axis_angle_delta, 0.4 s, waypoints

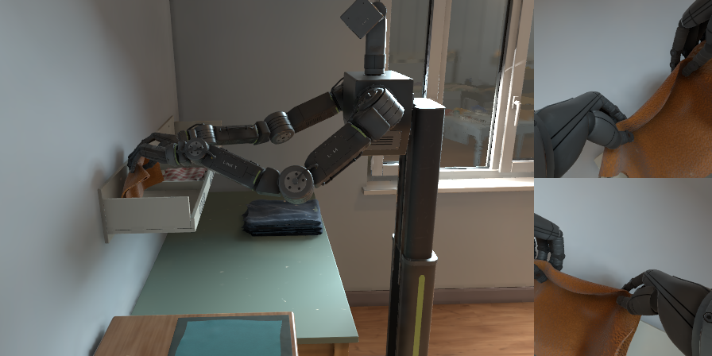R 779 61 481, 66 41 -63, 69 0 72, 0, tips 18 50 100, 17 72 108, 1 45 107, -11 56 102, -23 59 92. L 775 196 481, 72 -5 -69, -69 0 -72, 4, tips 11 -29 105, 17 -46 105, 3 -45 106, -10 -38 101, -23 -40 92. Base. Camera 354 1501 867, 3 -95 -31, -100 -2 -2

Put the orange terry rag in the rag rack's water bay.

right position: -8.1 0.0 -6.2; rotation: -0.01 1.00 -0.05 8.8; thumb: -0.2 0.8 -0.5; index: 0.0 0.0 0.0; middle: 0.2 -0.9 -0.5; ring: 0.0 -0.1 0.0; little: 0.0 0.0 0.0
left position: -7.7 0.3 -6.1; rotation: 0.03 1.00 0.05 9.2; gripper: 0.1; thumb: 0.4 -2.4 -1.0; index: 0.0 1.1 -0.5; middle: 0.1 0.7 -0.3; ring: 0.0 0.0 0.0; little: 0.0 0.0 0.0
base: 0.0 0.0 0.0
